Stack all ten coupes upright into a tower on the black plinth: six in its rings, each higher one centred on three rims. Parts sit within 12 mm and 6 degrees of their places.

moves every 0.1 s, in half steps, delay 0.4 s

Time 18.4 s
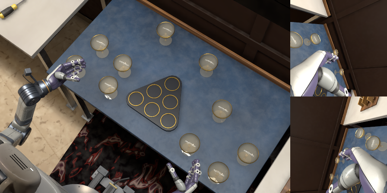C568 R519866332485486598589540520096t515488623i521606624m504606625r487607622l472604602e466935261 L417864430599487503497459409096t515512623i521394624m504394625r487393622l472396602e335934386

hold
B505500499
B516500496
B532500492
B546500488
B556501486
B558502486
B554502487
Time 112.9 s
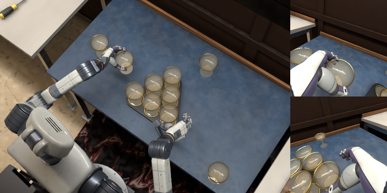C568 R516912388483571568597500525096t515488623i521606624m504606625r487607622l473601604e499926279 L460911467574567504505500400079t515499624i521403625m504407626r487411621l472409609e361931423

R569488400507518500500 L574436453e600458518
R568490399507518500500 L580446447e582444530
R567494400506518501500 L580462444e562434540
R564496399507516500500 L581474441500498500500e555428540
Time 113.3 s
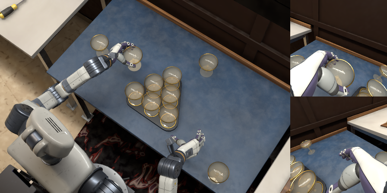C568 R529909368489567573599500514096t515488623i521606624m504606625r487607622l473601604e493919259 L472895461574567504505500400079t515499624i521403625m504407626r487411621l472409609e382925429

R562504400507516500500 L581490438e552430532
R562512400506518498500 L580502439e550436523
R556520412504516499500 L569516449e544462504
R545524432504512499500 L551522462500500500500e537488486
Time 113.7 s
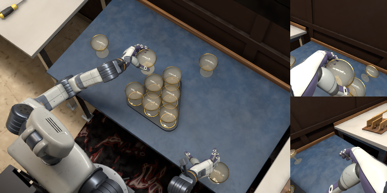C568 R543907348498564577600500503096t515488623i521606624m504606625r487607622l473601604e481917248 L488886450574567505506500400079t515499624i521403625m504407626r487411621l472409609e396913436

R532522455504508499500 L532522475
R521518473502506499500 L516518489
R509510489500504500500 L507512495
hold
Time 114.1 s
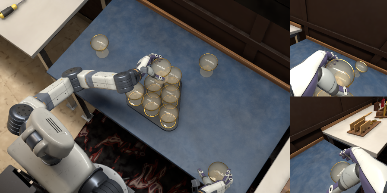C568 R555910331506561579600500492096t515488623i521606624m504606625r487607622l473601604e472918243 L503889440574567505507500400079t515499624i521403625m504407626r487411621l472409609e405904437

hold
hold
hold
hold
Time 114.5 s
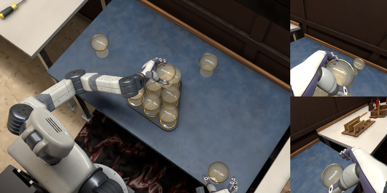C568 R558913327509560580599500489096t515488623i521606624m504606625r487607622l473601604e469918243 L505891438574567505507500400079t515499624i521403625m504407626r487411621l472409609e406905435

hold
hold
hold
hold
hold
hold
hold
hold
hold
hold
hold
hold
hold
hold
Li499513501
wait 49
R500510507 L501504502498500501500
R501524516 L501508502
R503538525 L501514502497500502500
R503546529 L501516502
R503546529 L501516502
R502542528 L500514500
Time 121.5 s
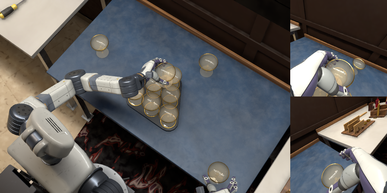C568 R558913328509560580599500489096t515488623i521606624m504606625r487607622l473601604e469919244 L505891438574567505507500400079t515499624i521403625m504407626r487411621l472409609e406905435

R502532520 L500510500
R502522513 L500506500
R502510506 L500504500
hold
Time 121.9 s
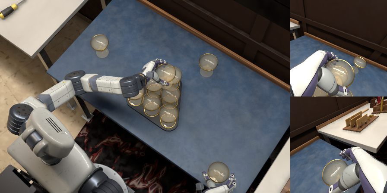C568 R558921333509560580599500489096t515488623i521606624m504606625r487607622l473601604e469922247 L505894438573568504507499400079t515499624i521403625m504407626r487411621l472409609e406907435

hold
Rt500510502i500492502m500495500r500494500l500494503 Lt501490500i500509501m500501499
Rt500516502i500483502m500488500r500488500l500489505 Lt500497501i500503501m500501500
Rt500514501i500485501m500488500r500488500l500489504 Lt500501500i500499500m500499500r500499500l500499500
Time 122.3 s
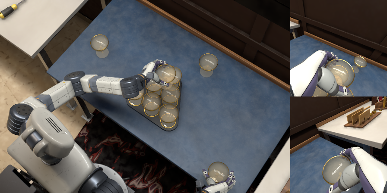C568 R559926336509560580599500489096t515488623i521606624m504606625r487607622l473601604e469925250 L505896438574568504507499400079t515499624i521403625m504407626r487411621l472409609e405907434

Rt500498500i500502500m500489500r500488500 Lt500503500i500497500m500497500r500496500l500497499
Rm500488500r500489500l500495500 Lt500504500i499496500m500495500r500494500l500495498
Rt501506501i499495501m500501500r500497500l500503500 Lt500511498i500492498m500488500r500484500l500491496
Rt500517501i499489500 Lt500510498i500494499l500492496
Rt500521501i500489500m500502499 Lt500506499i500497500r500491500l500492496
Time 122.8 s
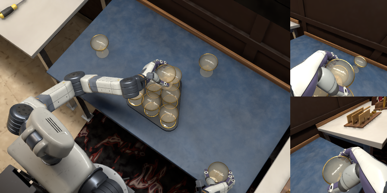C568 R559926336509560580599500489083t515497624i521595625m504595625r487595622l473591609e469925250 L505896438573568504507499400082t515501624i521402625m504406625r487411621l472409609e405907434

Rt500515501m500497500
Rt500512501m500495500
Ri499490502
Rm500497500
